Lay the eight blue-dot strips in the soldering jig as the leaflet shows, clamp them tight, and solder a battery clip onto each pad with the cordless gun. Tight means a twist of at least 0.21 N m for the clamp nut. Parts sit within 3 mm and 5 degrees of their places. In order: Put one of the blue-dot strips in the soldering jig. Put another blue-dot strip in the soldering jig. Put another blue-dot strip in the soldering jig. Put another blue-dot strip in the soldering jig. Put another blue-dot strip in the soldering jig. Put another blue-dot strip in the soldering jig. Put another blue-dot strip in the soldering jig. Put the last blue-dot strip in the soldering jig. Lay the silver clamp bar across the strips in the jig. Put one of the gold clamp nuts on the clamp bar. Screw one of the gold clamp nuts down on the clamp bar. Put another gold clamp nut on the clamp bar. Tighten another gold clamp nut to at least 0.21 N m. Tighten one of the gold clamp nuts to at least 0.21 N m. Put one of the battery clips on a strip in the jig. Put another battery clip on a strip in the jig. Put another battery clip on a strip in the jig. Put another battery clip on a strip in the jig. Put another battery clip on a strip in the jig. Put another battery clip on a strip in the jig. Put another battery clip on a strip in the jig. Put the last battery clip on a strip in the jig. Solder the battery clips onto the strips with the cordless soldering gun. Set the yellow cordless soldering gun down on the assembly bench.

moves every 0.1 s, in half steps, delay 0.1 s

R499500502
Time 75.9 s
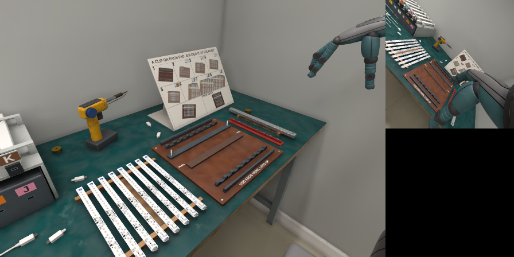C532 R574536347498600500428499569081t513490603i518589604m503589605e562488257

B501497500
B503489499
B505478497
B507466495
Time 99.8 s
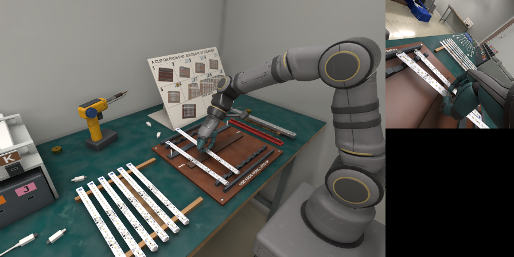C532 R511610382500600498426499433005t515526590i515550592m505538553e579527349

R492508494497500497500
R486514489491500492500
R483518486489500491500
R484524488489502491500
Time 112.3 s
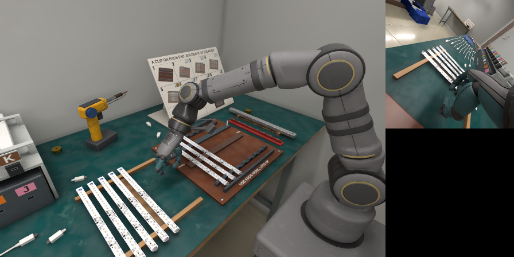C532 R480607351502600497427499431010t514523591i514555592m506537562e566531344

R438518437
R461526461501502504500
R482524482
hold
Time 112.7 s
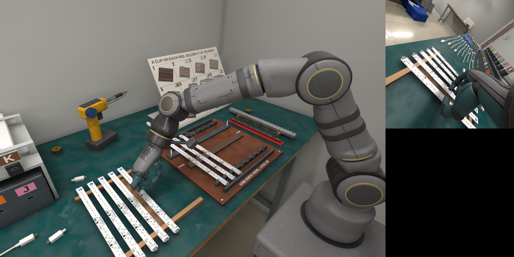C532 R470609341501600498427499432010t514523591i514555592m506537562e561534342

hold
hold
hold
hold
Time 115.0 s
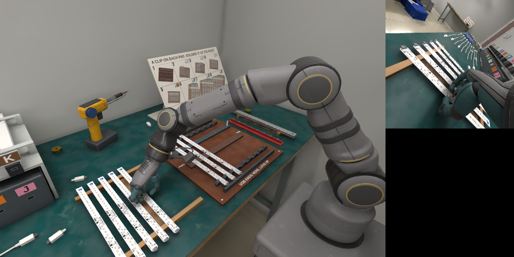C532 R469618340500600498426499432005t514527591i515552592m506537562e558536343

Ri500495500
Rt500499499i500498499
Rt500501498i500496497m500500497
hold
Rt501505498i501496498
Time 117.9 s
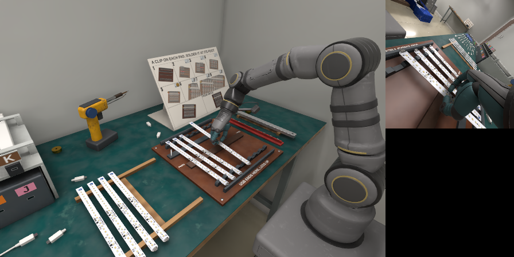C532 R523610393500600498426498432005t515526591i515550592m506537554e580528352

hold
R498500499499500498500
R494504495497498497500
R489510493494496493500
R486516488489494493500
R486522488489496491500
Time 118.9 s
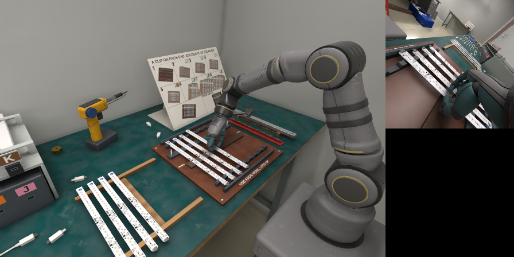C532 R520615390506599491429498430005t515526591i515550592m506537554e576531355

hold
R500504500
hold
hold
Rt500503499i501498499
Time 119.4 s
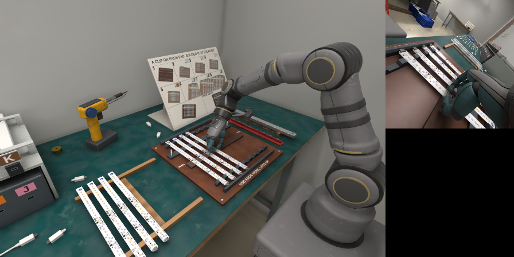C532 R520616390506599491428498430005t515526591i515550591m506537554e575531355

Rt500500501i500499500
Rt500499500i500501500
Rt500498500i500502500
Rt500497500i500503500
Rt500497500i500503500
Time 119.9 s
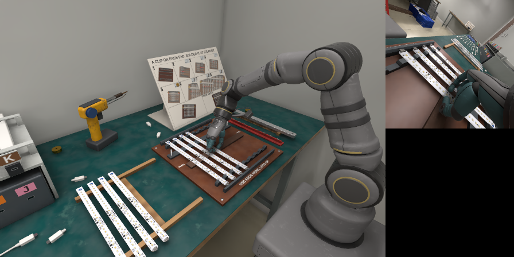C532 R520616390506599491429498430008t515524591i515552591m506537554e575531355

Rt500499500i499504500m500499503
Rm500499504
R500488500m500500505
R498466501m500500505
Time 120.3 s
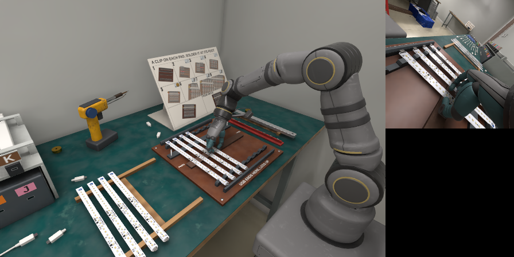C532 R520616390506599491429498430010t515523591i514555591m506536557e575531355

R485448486m500500504
R462440463502500501500m500500503
R435450436
R412468415503502503500
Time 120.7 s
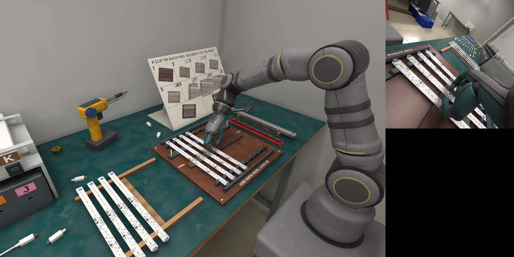C532 R516608386506600492429499430010t515523591i514556591m506536561e576529351

R400484401m500500501
R393494394503502503500
R393498392503502503500
R393500392504502505500
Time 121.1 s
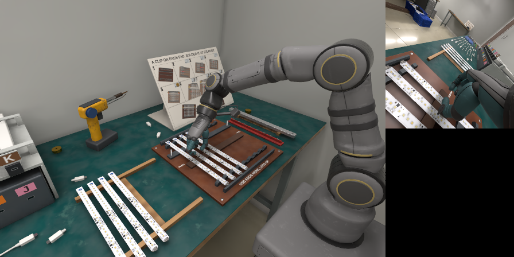C532 R500606370505600494428499431010t515523591i514556591m506536562e574528347

R393500392
R393500392504502505500
R393498394
R393500394504502505500
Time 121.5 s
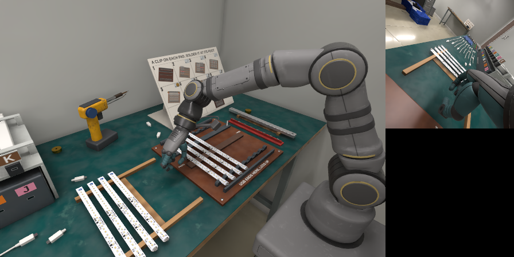C532 R483607354503600496427499431010t515523591i514556591m506536562e569530344

R396500397504502505500
R400504402
R418512420e447528476
R444524444501502504500
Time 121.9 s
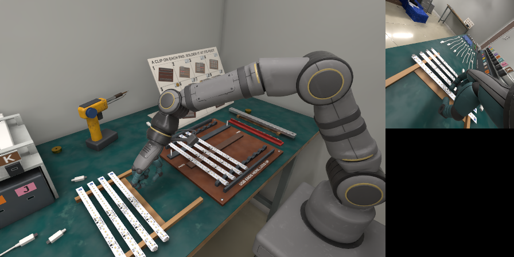C532 R468607339502600497427499432010t515523591i514556591m506536562e560534341

R468526470
R486520488
hold
hold
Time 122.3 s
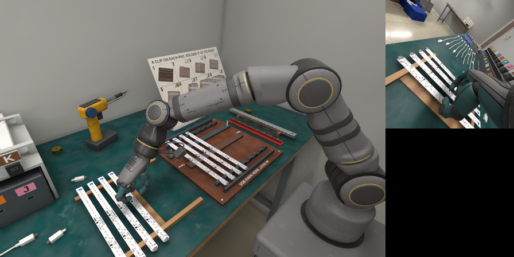C532 R463611335500600498426499432010t515523591i514556591m506536562e557536340

hold
hold
R501508504
R501518504
R501530504
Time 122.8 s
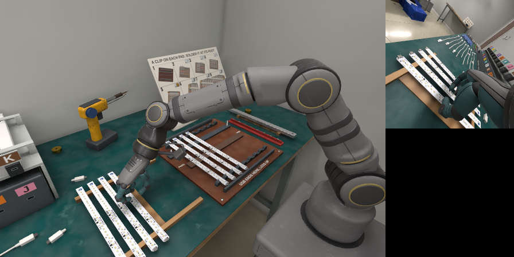C532 R463612335500600498426499432010t515523591i514556591m506536562e556537340

R501536504
R501534504
R501528502
hold
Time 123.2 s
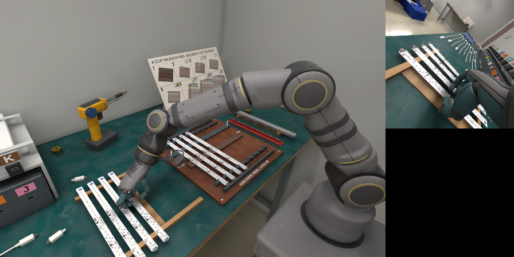C532 R463617335500600498426499432010t515523591i514556591m506536562e555538341

hold
hold
hold
Rt500505500i501495501
hold
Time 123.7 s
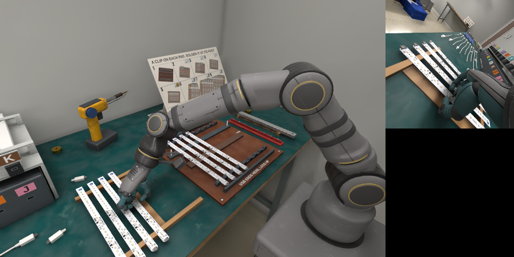C532 R463618335500600498426499432009t515524591i515555591m506536562e555538341

hold
Ri500494500
Rt500499499i500498499
Rt500501498i500496497m500500498
Ri501497497m500500497
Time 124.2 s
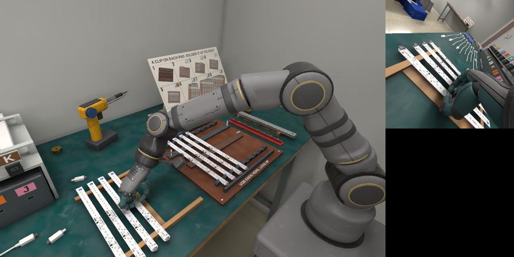C532 R463618335500600498426499432005t515525590i515550591m506536561e555538341

Rt501504498i501496498
Rt501505498m500500497
Ri501495498m500500497
Rt500505498
hold
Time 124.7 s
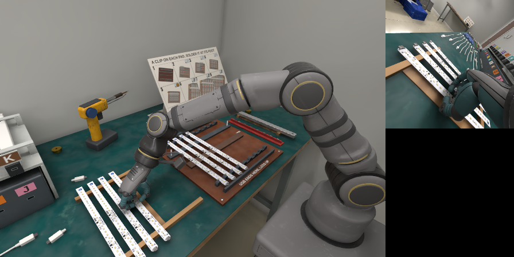C532 R463618335500600498426499432005t515526590i516550591m506536557e555538341

Rm500500497
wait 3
Rm500501499
hold
hold
R501486502
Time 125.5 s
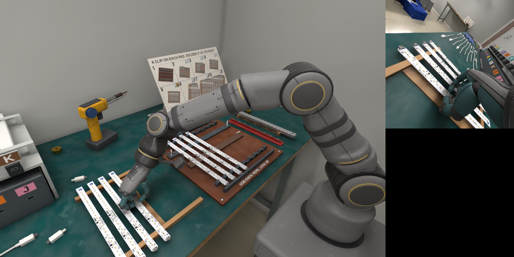C532 R463618335500600498426499432005t515526590i516550591m506537554e555538341

R501468502
R509440508
R520420517
R546424543
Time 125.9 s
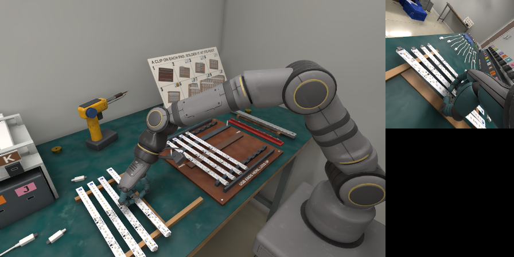C532 R464611336500600498426499432005t515526590i516550592m506537554e557536341

R571444569
R591468590
R601484601
R605494602
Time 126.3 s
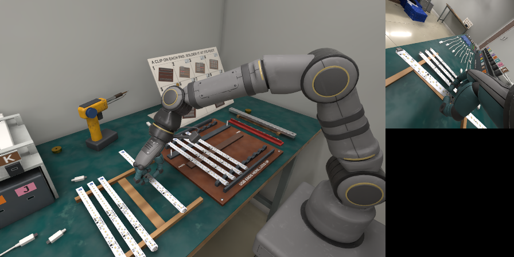C532 R476604347500600498426498432005t515526590i516550592m506537554e567530342

R606498604
R606500604
R607500606
R609500605
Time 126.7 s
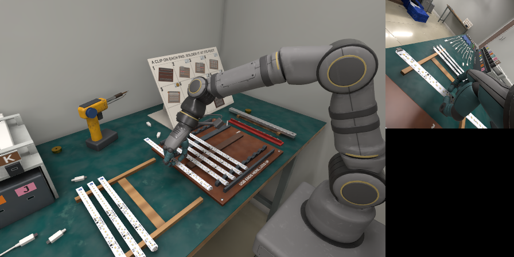C532 R492604363500600498426498432005t515526590i516550592m506537554e575527344

R609500605
R610500603
R610500603
R610500603
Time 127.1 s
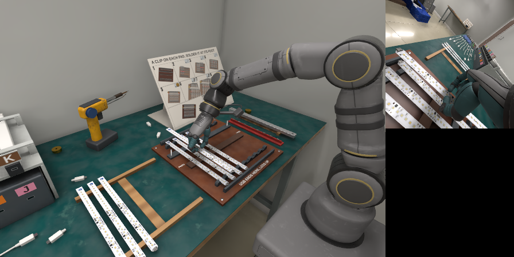C532 R508604379500600498426498432005t515526590i516550592m506537554e580526346

R607502602
R599510596
R588520585e495512531
R561532559
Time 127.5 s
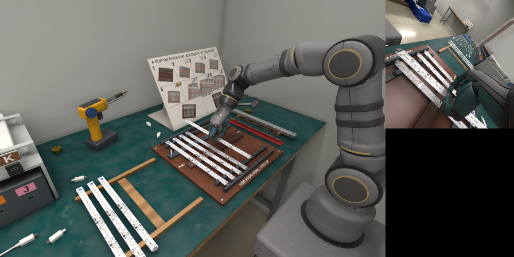C532 R524605393500600497426498432005t515526590i516550592m506537554e581527350

R536536535
R515530516
hold
hold
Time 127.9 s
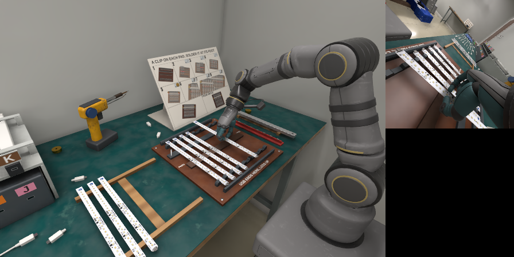C532 R529610398500600497426498432005t515526590i516550592m506537554e580528353

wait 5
R500500500
hold
hold
R495502497499500498500
R492508494498502499500
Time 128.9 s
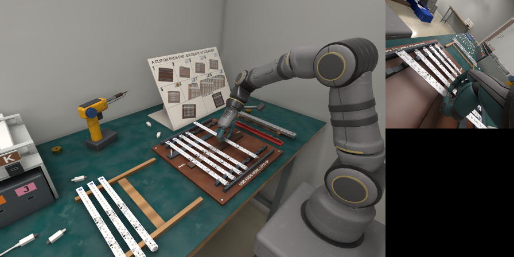C532 R528610398500600498426499432005t515526590i516550592m506537554e580528353

R487514491497504497500
R484520488494504495500
R485524490
R489526493497502497500
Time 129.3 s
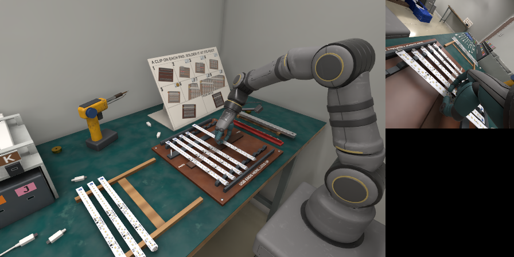C532 R526613396502600495425499434005t515526590i516550592m506537554e578529354

R493524498t501506498i500496499m500501499
R498518499
R498512501
hold
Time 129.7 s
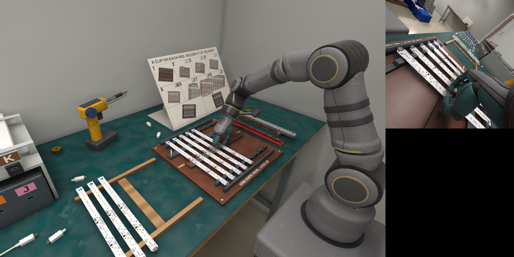C532 R526616396503600495425499434006t515526591i515550592m506538553e577530355

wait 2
Rt501503499i501498499
Rt500501500i500500501
Rt500499500i500501500
Rt499498500i499502500
Rt499497500i499503500
